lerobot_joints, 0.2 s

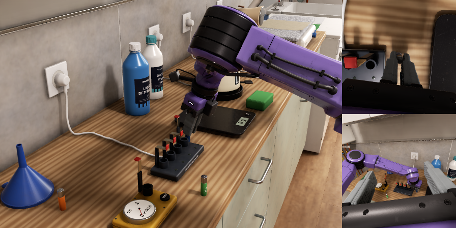R joints 139 45 80 127 64 11 61, 376 92 450, 33 94 -7, 94 -33 4, 94. L joints 127 51 33 95 75 67 54, 576 388 41, 25 19 -95, 59 -81 -1, 12. Torso joints 743. Camera -328 744 528, 86 -29 -41, -32 -95 -1
{"right_j1.pos": 139.1, "right_j2.pos": 44.5, "right_j3.pos": 79.6, "right_j4.pos": 127.1, "right_j5.pos": 63.7, "right_j6.pos": 10.9, "right_j7.pos": 61.1, "right_grip.pos": 100, "left_j1.pos": 127.3, "left_j2.pos": 51.3, "left_j3.pos": 33.1, "left_j4.pos": 94.7, "left_j5.pos": 74.7, "left_j6.pos": 67.3, "left_j7.pos": 53.7, "left_grip.pos": 13, "t1.pos": 743.1}

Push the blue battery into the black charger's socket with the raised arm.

{"right_j1.pos": 139.1, "right_j2.pos": 44.6, "right_j3.pos": 79.7, "right_j4.pos": 127.2, "right_j5.pos": 63.7, "right_j6.pos": 10.9, "right_j7.pos": 61.1, "right_grip.pos": 100, "left_j1.pos": 130.9, "left_j2.pos": 51.2, "left_j3.pos": 32.9, "left_j4.pos": 96.4, "left_j5.pos": 74.9, "left_j6.pos": 70.9, "left_j7.pos": 54.1, "left_grip.pos": 0, "t1.pos": 743.2}
